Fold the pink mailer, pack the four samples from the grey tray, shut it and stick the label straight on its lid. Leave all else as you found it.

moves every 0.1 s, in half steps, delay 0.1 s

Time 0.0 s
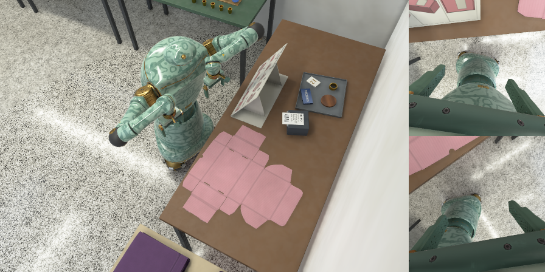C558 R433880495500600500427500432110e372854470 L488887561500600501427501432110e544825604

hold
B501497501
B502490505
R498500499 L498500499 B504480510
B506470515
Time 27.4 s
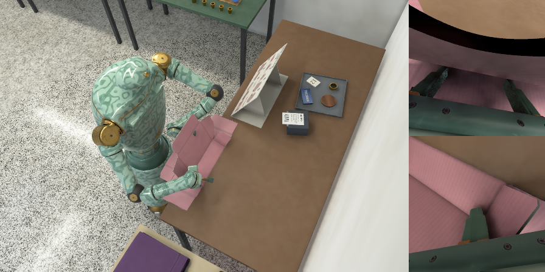C558 R458920449497585553506553416000e390893413 L471925481570561462452500412100e489864537

hold
hold
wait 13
R502518508505502502500
R505508504515508503500
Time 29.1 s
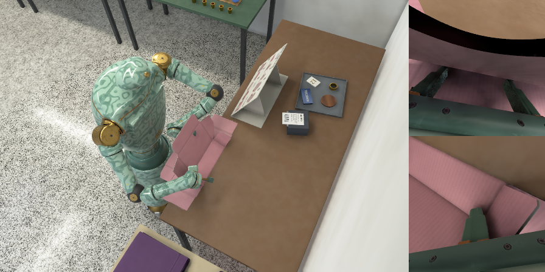C558 R458920449497584553506554416000e391893413 L471925481570561462452500412100e489864537

R509498500525514504500
R511492496531516503500
R514488492534518504500
R514490492532520505500
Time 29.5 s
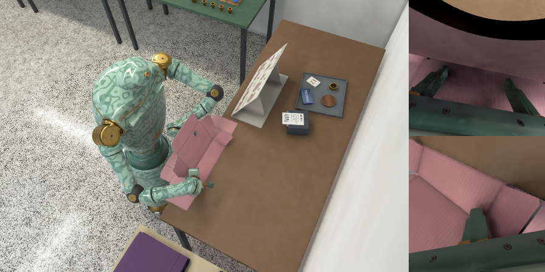C558 R459918448501573568498568427000e389894413 L471925481570561462452500412100e489864537

R513490491530522509500
R514492488527524512500
R514494488526524513500e493510508
R514494488526522513500
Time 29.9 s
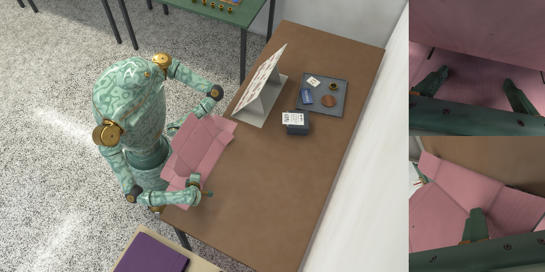C558 R462915446508557581483581444000e387895413 L471925481570561462452500412100e489864537

R515494490527520512500
R514496488527520515500
R514498488522520520500
R516496487520520523500
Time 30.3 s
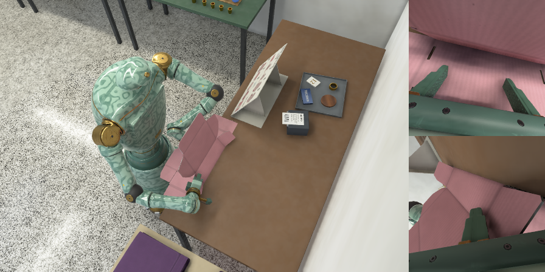C558 R464914444516542589467588465000e386896414 L471925481570561462452500412100e489864537

R517496489520518523500
R515500490520516523500
R515500490521514525500
R515500490522514527500
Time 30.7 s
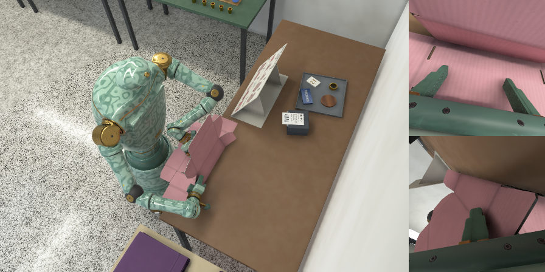C558 R467913442521532592448584483000e387895414 L471925481570561462452500412100e489864537

R517500489522514527500
R517504489517514527500
R517504489515514528500
R517504489514516529500
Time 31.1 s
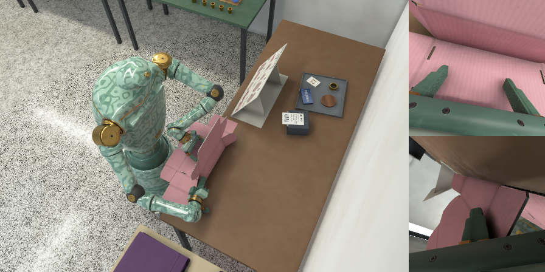C558 R470913440525523594432573501000e389894413 L471925481570561462452500412100e489864536

R517506489513516532500
R517508489513516532500
R517508489513514527500
R511506491507510517500
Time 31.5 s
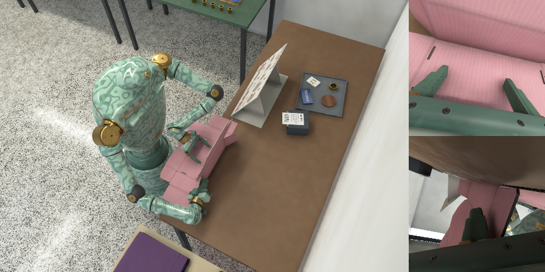C558 R473913437531520593418555516000e390893413 L471925481570561462452500412100e489864536

hold
hold
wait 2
R504502498
R504504498
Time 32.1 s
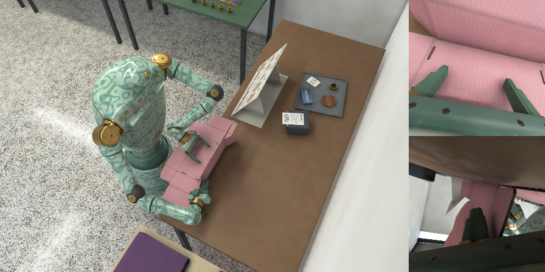C558 R474914437533519592416551519000e390893412 L471925481570561462452500412100e489864536

hold
hold
hold
R501506493492492490500
